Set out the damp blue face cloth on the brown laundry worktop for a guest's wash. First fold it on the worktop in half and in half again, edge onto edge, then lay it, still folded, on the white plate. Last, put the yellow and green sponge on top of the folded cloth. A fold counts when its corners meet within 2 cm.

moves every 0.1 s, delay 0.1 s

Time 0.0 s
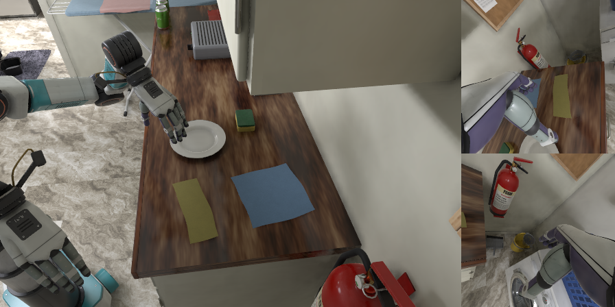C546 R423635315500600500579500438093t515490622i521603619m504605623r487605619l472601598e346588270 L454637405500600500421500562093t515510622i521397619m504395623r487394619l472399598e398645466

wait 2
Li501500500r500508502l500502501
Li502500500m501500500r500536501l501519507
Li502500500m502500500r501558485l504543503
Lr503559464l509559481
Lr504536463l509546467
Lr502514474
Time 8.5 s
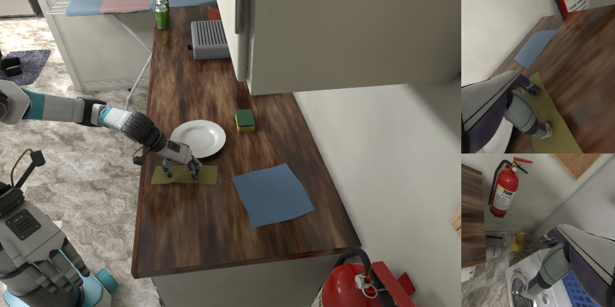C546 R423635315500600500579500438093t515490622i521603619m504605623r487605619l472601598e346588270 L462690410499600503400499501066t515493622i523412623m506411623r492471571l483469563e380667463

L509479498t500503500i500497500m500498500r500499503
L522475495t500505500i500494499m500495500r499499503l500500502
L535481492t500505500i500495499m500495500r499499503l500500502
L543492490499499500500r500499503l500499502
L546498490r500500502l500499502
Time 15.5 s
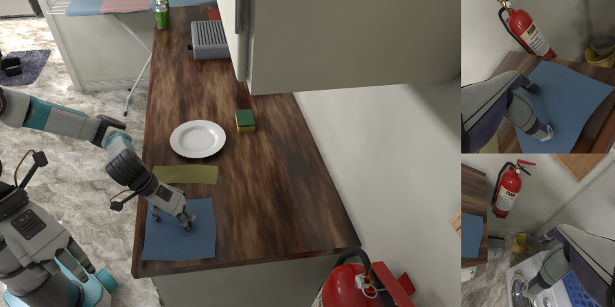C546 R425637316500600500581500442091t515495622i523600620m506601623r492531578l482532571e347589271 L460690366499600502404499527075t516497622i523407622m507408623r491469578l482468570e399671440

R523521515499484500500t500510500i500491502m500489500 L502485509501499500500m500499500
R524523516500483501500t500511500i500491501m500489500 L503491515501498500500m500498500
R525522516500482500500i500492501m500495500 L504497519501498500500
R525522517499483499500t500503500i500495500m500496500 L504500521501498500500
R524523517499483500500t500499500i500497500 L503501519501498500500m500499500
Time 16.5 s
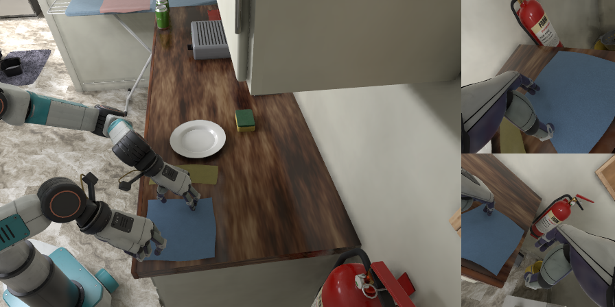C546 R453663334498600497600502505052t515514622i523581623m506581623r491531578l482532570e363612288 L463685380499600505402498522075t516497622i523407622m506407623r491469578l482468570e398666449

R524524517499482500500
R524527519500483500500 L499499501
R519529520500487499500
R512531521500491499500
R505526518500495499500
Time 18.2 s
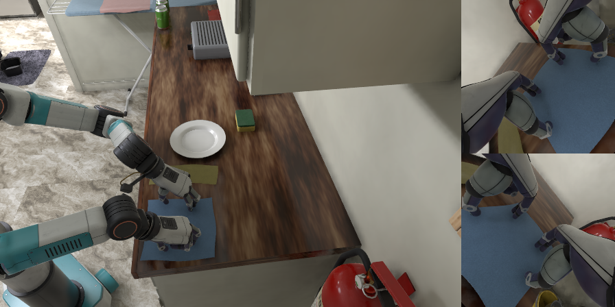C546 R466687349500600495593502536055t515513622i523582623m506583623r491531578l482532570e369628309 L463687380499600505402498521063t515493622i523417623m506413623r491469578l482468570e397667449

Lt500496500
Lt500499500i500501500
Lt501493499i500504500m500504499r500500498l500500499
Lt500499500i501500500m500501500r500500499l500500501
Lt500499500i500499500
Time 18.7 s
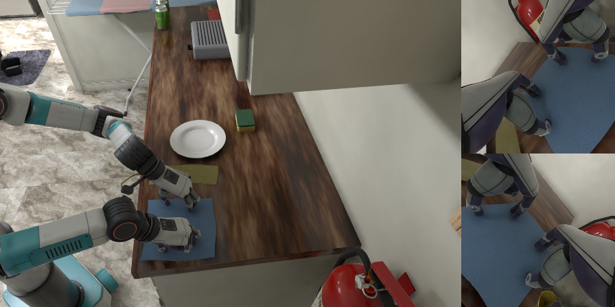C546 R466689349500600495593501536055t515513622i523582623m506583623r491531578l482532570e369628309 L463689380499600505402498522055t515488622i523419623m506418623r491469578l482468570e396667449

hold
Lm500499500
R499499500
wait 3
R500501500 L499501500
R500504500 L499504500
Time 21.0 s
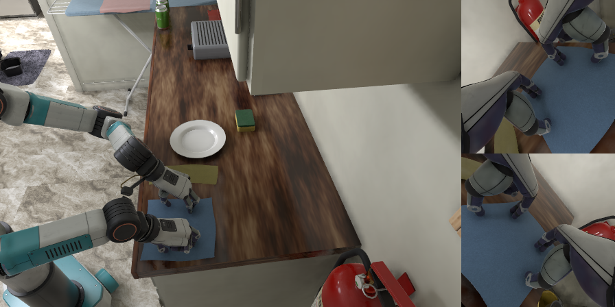C546 R466690349501600495593501536053t515513622i524580623m506581623r491531578l482532570e369629310 L463690380500600505402499521053t515487622i524420623m506419623r491468578l482468570e396668449

Ri500495500m500495500 L500507501i500505500m500505500
Ri500495500m500495500 Lt501496500i500505500
Ri500494500m500495500 Lt501496500i500505500m500504500
Rt500505500i500494500m500495500 Lt501496500i500506500m500504500
Ri500493500m500495500 Lt500496500i500507500m500504500
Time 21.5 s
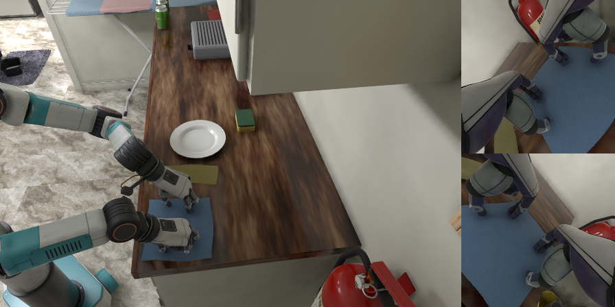C546 R466690349501600495593501536045t515514622i524574623m506575623r491531578l482532570e369629310 L463690380500600504402499521046t515485622i524424623m506424623r491468578l482468570e396668449

Rt500505500i500492500m500495500 Lt500495500i500507500m500505500
R499508499499500501500t501506500i500491500m500495500 Li500509499m500505500
Ri500490499m500495500 Lt501496500i500510499m500505500
Rt501506500i499489498m500495500 Lt501495500m500505500
Rm500495500 Lm500505500
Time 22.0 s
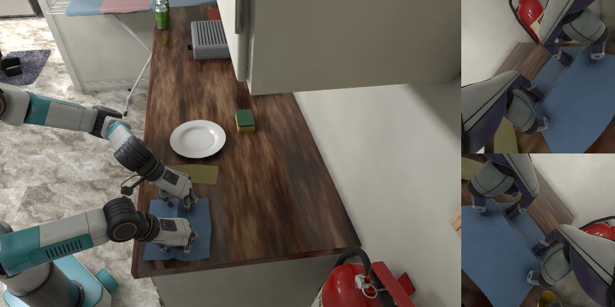C546 R466690349501600495593501536034t514518622i525566623m506567623r491531578l482532570e369629310 L463690380500600504402499521036t514481622i525431623m506431623r491468578l482468570e396668449

Rt501506500m500495500 L500507501501500502500t501495500i499506499m500505500
Rt501506500i500499500m500495500 Lt501495500i499505500m500505500
Rt502502500m500495500 Lt501495500m500504500
Rm499495500 Lt501494500i499505499m500504500
Ri500497499m499500500 Li499505499m500505500
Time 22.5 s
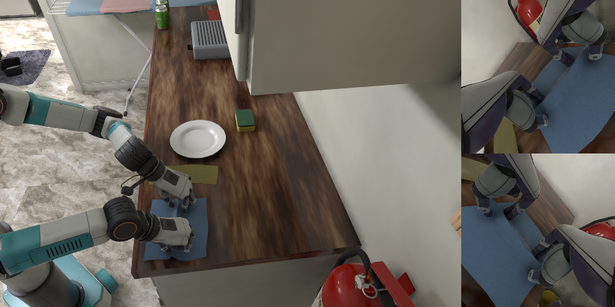C546 R466690350500600495593502536025t513520622i524560622m507561623r491531578l482532570e369629310 L463690380499600504402499522025t514477622i524437623m507437623r491468578l482468570e396668449

Ri500495499 Lt501494500m499500500
Ri500498500 Lt500494500i500501500
Ri500501500 Lt500494500
Ri500498499 Lt500499500i500502500
Ri500495499 Li500504499
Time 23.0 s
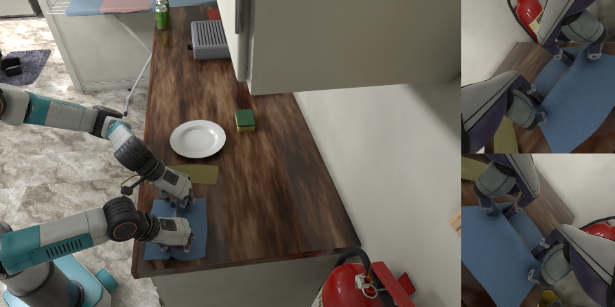C546 R465690350500600495593502536024t514520622i524558622m506560622r491531578l482532570e369629311 L463690380499600505402498522017t514471622i524441622m506438623r491468578l482468570e396667449

Ri500496499 Li500504499
Ri499502501 Li500504499
Ri499500500 Li500504499
Ri499496499 L500507501i500504499
Li500505498
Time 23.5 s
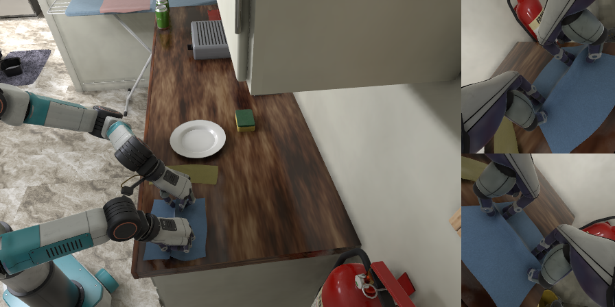C546 R465690349500600495593502536023t514520622i524557622m506560622r491531578l482532570e369629311 L463690380499600505402498522015t514472622i524446621m506439622r491468578l482468570e396667449

Ri500495499 Li500505498
Ri500496499 Lt501493499i499503499m500501500
Ri500495499 Lt502482494i497507497m500507497r500501496l501500497
Rt502507499i499497499m500499500 Lt504472489i496512495m499512495l502501496
Rt503519496i497493497m500493497r500499497l501500498 Lt504474488i496513494m499511495r500501496
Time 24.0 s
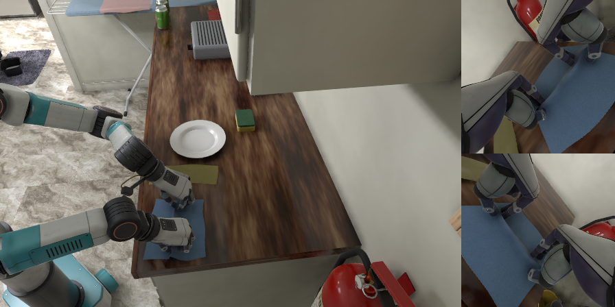C546 R465690349500600494593502536020t514521621i524551620m506559622r491531578l482532570e369629311 L463690380499600505402498522002t515464620i524450620m506444620r491469576l482468568e396668449

Rt504530491i496489495m499488495r500499496l502499496 Lm500508497r500501496l502500496
Rt504528490i497488495m499489495r500499496 Lt504477490i495514494m500509497r500501496l501501496
Ri498490495m499492496r500499496l502499496 Lt504477489r500501496l501501496
Ri499489495r500499496l501499496 Li496515493r500501496l501501496
Rr500499496l501499496 Lt505477489r500501496l501500497
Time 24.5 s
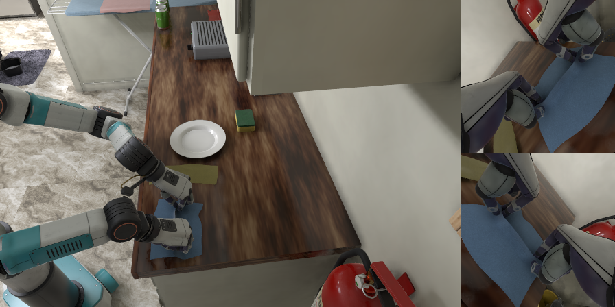C546 R465690349500600495593502536000t515535619i520548619m505550619r492530573l483531565e369629310 L463690380499600505402498522000t514462619i521449620m506447620r492471571l483470562e396668449

Rt503522491i498487493m500492497r500499496l501500496 Lr500501496l501500498
Rt503523491m500491497r500499496l501500497 Lt504475489i495515493m500509495r500501496l500499498
Rm501490496r500499496l501500497 Lm500510495r500500496
Ri496487494m502491496r500499496 Lt504475488m499510495r500500496l500499499
Rt503524490r500500496l500501498 Lt504474488
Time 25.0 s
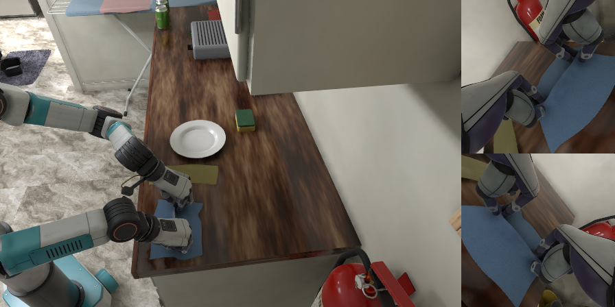C546 R466690349500600495593502536000t515535619i523548619m504549620r492528567l484530559e369629310 L463690380499600505402498522000t515461620i525450620m508447621r492472566l483469557e396668449

Rm501490495 Lr500500497
Rt503525489m500488494r500500497
Rr500500497 Lm499510495
Rt503526489
hold
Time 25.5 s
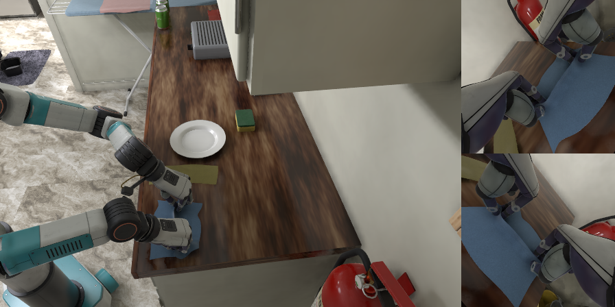C546 R466690349500600495593502536000t515535620i524547619m505549621r492528564l483531557e369629310 L463690380499600505402498522000t515461620i525450620m507448621r492472564l483469557e396668449

hold
hold
R501500499501500500500 L502499501500501499500
R503492498502500499500 L504492501499501498500
R505481498502501497500m500488493 L506481501499500497500t504474487
R505473498502501496500 L505472501498500497500m497511494
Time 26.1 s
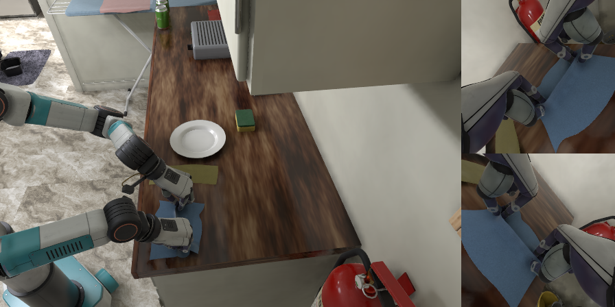C546 R467688349501600496593500536000t515535620i524548619m505550622r492528564l483531557e369628309 L464688380501600504403500522000t515461620i525450620m508448621r492472564l483469557e396667449

R506470498502500497500 L506469502498501496500
R508470498503500497500t503526488m499487493 L508471502498501496500
R510472499503501495500 L512473502498502495500
R513475498504502493500 L515475502498502492500
R515482498504502491500 L517482502498502491500
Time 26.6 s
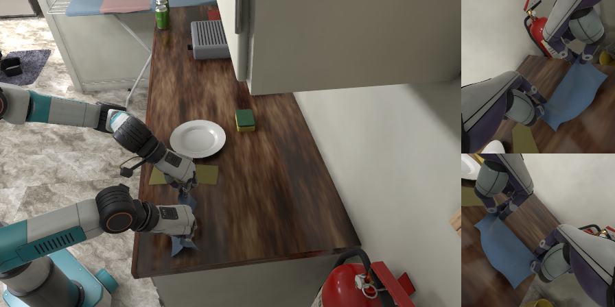C546 R472672349509600501593491535000t516535620i524548619m506549622r492528564l483531557e370622307 L470672381510600500403509524000t514460620i525450620m503451620r492472564l483469557e401663450

R516490499503501491500 L518490502497502491500
R513496498502501493500t503527488 L514496502498501493500
R508498499502501496500 L508498502499501496500
R503499498501501498500 L504499501
R501500498m499486492 L501500501500500499500
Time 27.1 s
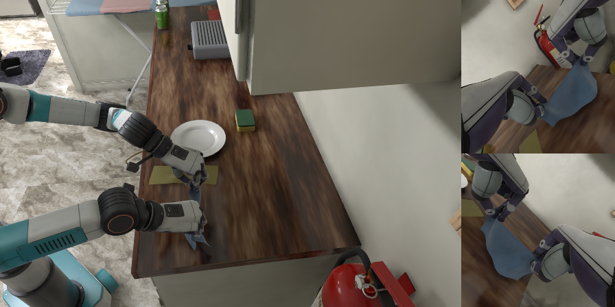C546 R478667349521598506592478532000t516535621i524548619m506550622r492528564l483531557e370622308 L477667381521598496406521526000t514459620i526450620m503451620r492472564l483469557e401662450

hold
Rt503527487
hold
hold
hold
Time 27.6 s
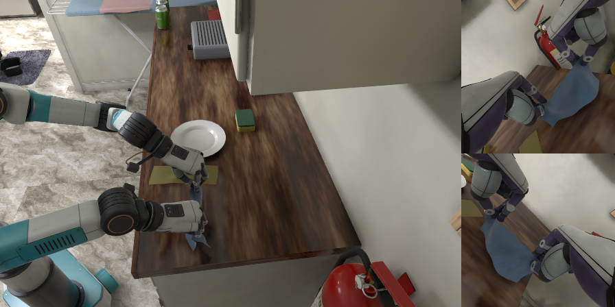C546 R479667349522597506592478531000t516535621i524548619m506549622r492528564l483531557e370622308 L477667381522598496406522526000t514459620i526450620m503451620r492472564l483469557e401662450

hold
hold
hold
hold
R498507498501500497500 L499507501499500497500
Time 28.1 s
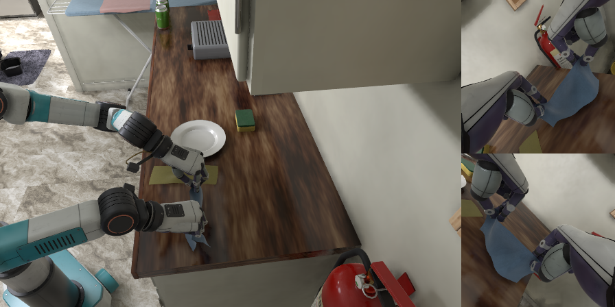C546 R479667349522597506592478531000t516535621i524548619m506549622r492528564l483531557e370622308 L477667381522598496406522526000t514459620i526450620m503451620r492472564l483469557e401662450

R495513498502499494500 L496514502498500493500
R490519497502499491500 L490519501498500491500
R485521497503499489500 L485521501498500489500
R479521497504498490500 L479520501498500489500
R476519497504497491500 L475518501498500490500
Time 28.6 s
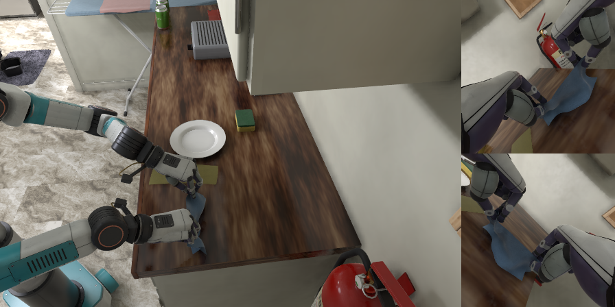C546 R474676349536593510587463532000t516535621i524548619m506549622r492528564l483531557e366628298 L473676381536593492410537525000t514459620i526450620m503451620r492472564l483469557e390669453

R475517497503498492500 L474517501498499491500
R475517497503498492500 L474517500498499492500
R474515497503498493500 L473515500498499492500
R474512497503498494500 L473513501498499493500
R477509497502498495500 L475510501499499495500
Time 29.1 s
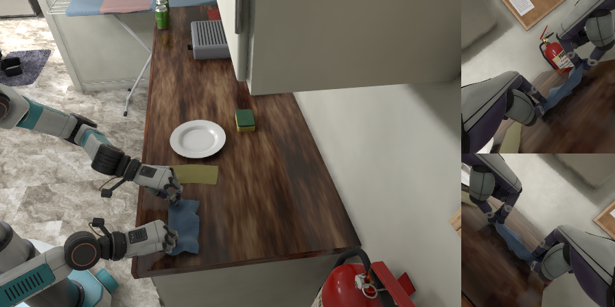C546 R460685349549585518579448533000t516535621i524548619m506549622r492528564l483531557e350650285 L458685381552585489418553521000t514459620i526450620m503451620r492472564l483469557e363681453

R480507497501498496500 L479507500500499497500e474504500
R486505497501499498500 L485505500500499498500
R491503498501499499500 L491503501500500498500
L495502501
L498501501500500500500
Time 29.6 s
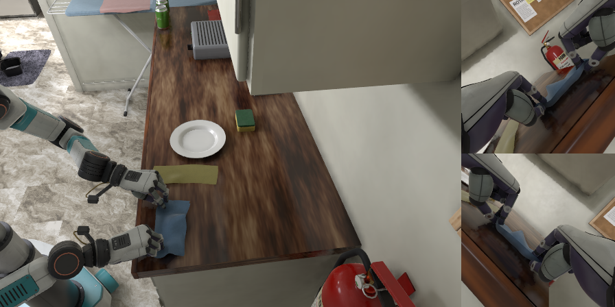C546 R453687348552583520576444534000t516535621i524548619m506549622r492528564l483531557e344656282 L451687381555583489420556520000t514459620i526450620m503451620r492472564l483469557e355683453

R500500498
hold
Rt503527487i495488494m499487492 Li493514493m502507496
Rt502519492i498495498m500495496r500501502l500500502 Lt503484492i496507497m502502498r500499502l500500502
Rt500503498i500509502m501510500r499502506l500500505 Lt502502499i498494501m503489502r499498506l500500509
Rt499491501i501518504m500516501r499501507l499501512 L500500501t501515502i499485503m501483503r499499507l500499509
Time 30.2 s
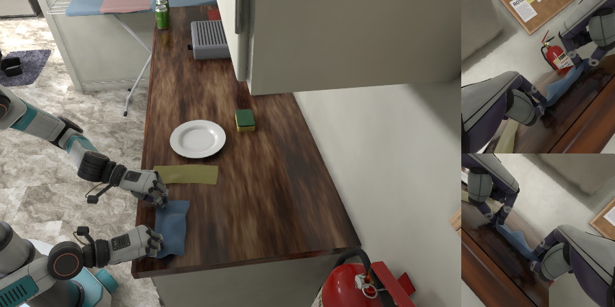C546 R453687348552583520576444534000t516535621i524550620m506549621r492529566l483531558e344656281 L451687381555583489420556520000t515459620i526448620m504449620r492471566l483469558e354683453

Rt499488502i500518503m500520502r500500508l500501507 Lt500518502i500483502m502481503r500500507l500499510
Rt499489502i499514501r500500506 Lt499514502i499487501r500500505l500499507
Ri499506500m500506500r500501503l500501502 Lt500505500m501495500r500499503l500499505
Ri499502500r499502503l500501505 Lt500502501r500499502
Lm500501500r500499501l500499502
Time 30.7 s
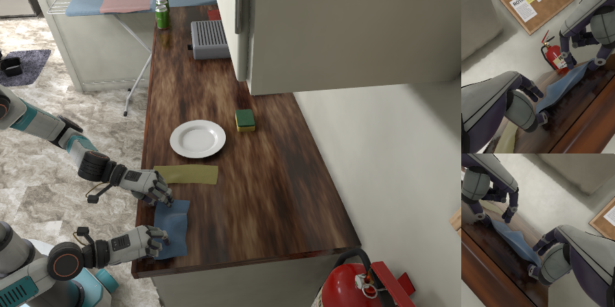C546 R453687348552583520576444534029t515526622i524571623m506570623r492530576l482532567e344656281 L451687381555583489420556520030t515474621i524430623m506429623r492469577l482468569e354683453

Rl500500502 Lt500502501
Rt500498500l500500501
Rl500500501
Rt500497501
hold
Lt500503501
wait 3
R499499500499500503500t500496501m500501500 L499499500500500503500t500505500m500499500
R497498500497500507500t500495501 L497498500501500508500
R495497501496500511500t500496500 L495497499502500512500t500505500m500499500
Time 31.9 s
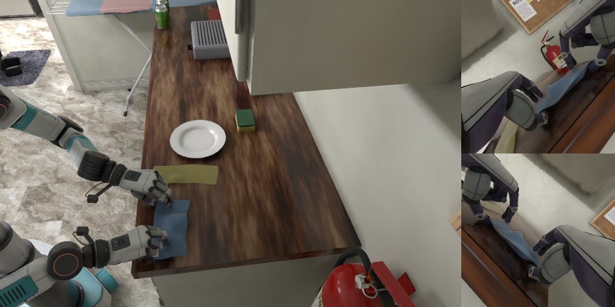C546 R453687348550584520577446534030t515525622i523571623m506570623r491532578l482532570e344654281 L451687381553584489419555520030t515475622i524429623m506430623r492469578l482468570e355682453

R493496501495500513500 L494496499503500514500t500502500
R493495500494500515500t500500499 L494495499503500515500t500498500
R494496500494500516500t500502500e517467502 L493496499503500517500
R495497501494500516500 L494498499503500517500
R494498501494500515500 L495498499503500516500
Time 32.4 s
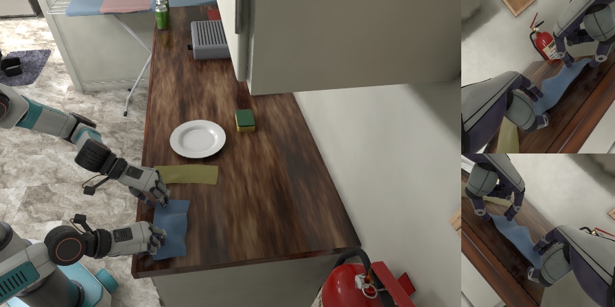C546 R449685347528595511588470538034t515522622i523571623m506571623r491532578l482532570e353638279 L447686380529596493407530522033t515477622i524429623m506429623r492469578l482468570e369679454

R492493500494500514500t500501500 L493493499503500515500
R491488500495500512500 L491488499503500512500
R491485500497500507500 L491485499502500507500
R492484500 L492485499
R494488500 L494488500
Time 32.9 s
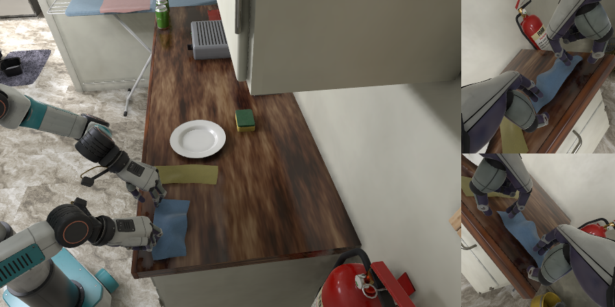C546 R444681347505600502592495539032t515524622i523571623m506571623r491532578l482532570e358625282 L442681380506600499403506523032t515476622i524429623m506429623r492469578l482468570e382677450

R497492500 L497492500
L499496500
R499499500
hold
hold
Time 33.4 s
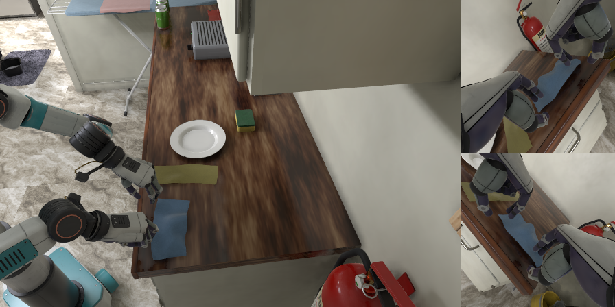C546 R442678347505600502592495539032t515524622i523571623m506571623r491532578l482532570e358623280 L440678380505600499403505523032t515476622i524429623m506429623r492469578l482468570e384676449

R499499492501500498500 L501500498500504500500t500502500i500497501m500498500
R497499483501500497500 L502500496501509500500t500505500i500494501m500494500
R494499474502500495500 L503500494501513500500t500508500i500491500m500491500
R493499469503500494500 L504500493501516501500t500510500i500490500m500490500
R493498465503499493500 L504500492501518501500t500511500i500489500m500489500
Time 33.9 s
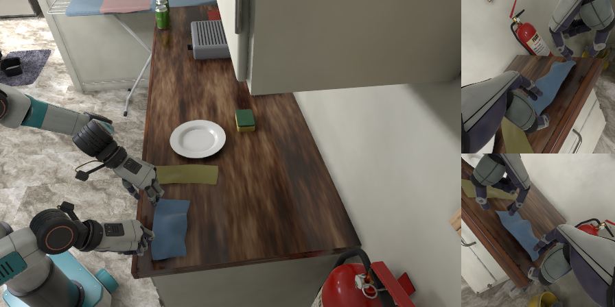C546 R441677339511599504591488539032t515524622i523571623m506571623r491532578l482532570e350625271 L442678378505600499408505538046t515482622i524422623m506422623r492469578l482468570e385674451

R493498464503499493500 L505500492501518500500t500512500i500490500m500489500
R492499464503500493500 L504500493501519500500t500511500i500490499m500489500
R493499465503500493500 L504500493501519500500t500511500i500490498m500489500
R494498469503499494500 L505500492501518500500t500511500i500490498m500490500
R495499474503500496500 L505500492501518500500t500511500i500490497m500490500
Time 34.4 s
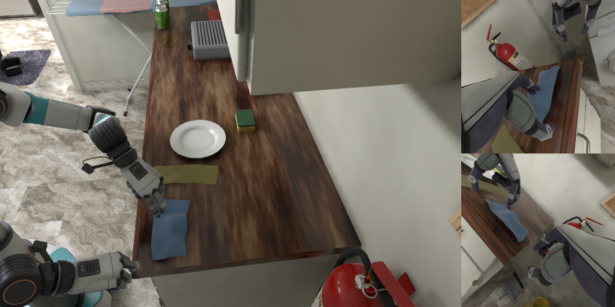C546 R438677321523597509589475539032t515524622i523571623m506571623r491532578l482532570e338627260 L444678374504600500425503566078t515498622i524406622m506406623r492469578l482468570e389669454

R496500482502500497500 L505500492501519500500m500493500
R497499489 L505500492501519500500
R499499495500500499500 L505500492501518500500
L505501492501518501500t500501500
L505504492501519501500
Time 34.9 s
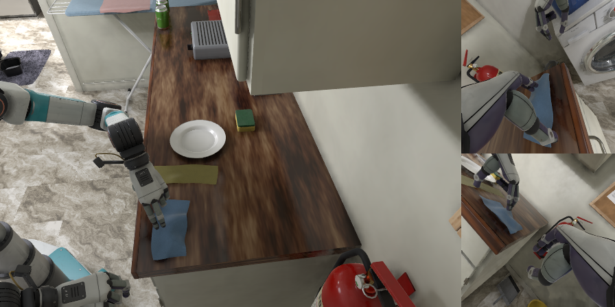C546 R436676312528595512587469538032t515524622i523571623m506571623r491532578l482532570e331627256 L447678369504600502453501588093t515509622i524397619m507396623r492469578l482468570e396664454

L505507491501519500500
L505509491501516500500
R499500500 L504510492500514500500
L503508494500510500500
L502505497500506500500
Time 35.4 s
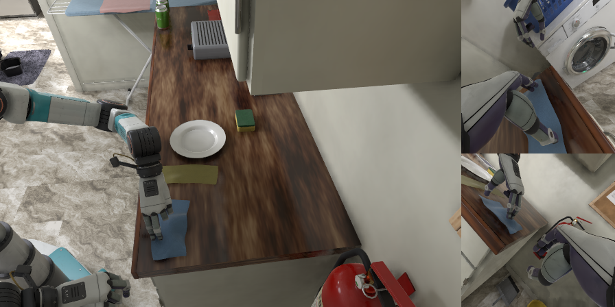C546 R436676312528595512587469538032t515524622i523571623m506571623r491532578l482532570e331627256 L450683365504600502484498599093t515510622i524397619m507395623r492469578l482468570e402661450

L501502499500503500500
hold
hold
L499504500500500499500
L499509500
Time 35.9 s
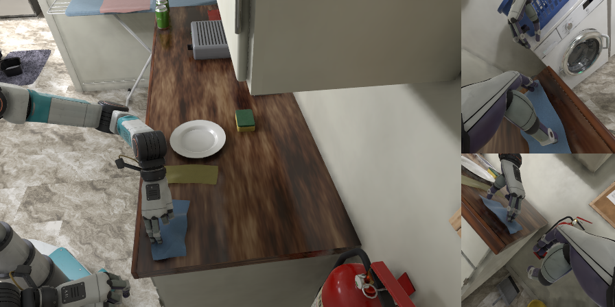C546 R436676312528595512587469538032t515524622i523571623m506571623r491532578l482532570e331627256 L450684364504600502490498599093t515510622i524397619m507395623r492469578l482468570e403661448

L499510500500501499500
L499508500500501498500
L499505500
hold
hold
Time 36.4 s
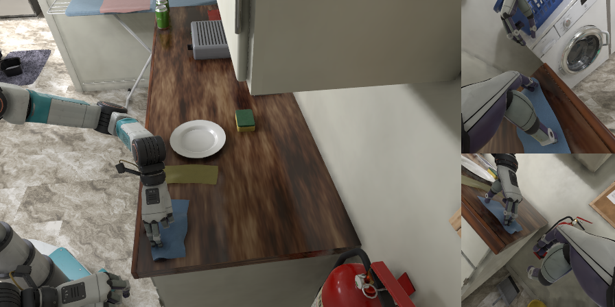C546 R436676312528595512587469538032t515524622i523571623m506571623r491532578l482532570e331627256 L450689364507600502491498600093t515510622i524397619m507395623r492469578l482468570e401663449

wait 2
L500500501
L500502501
L500504500
L500505500
L500505500
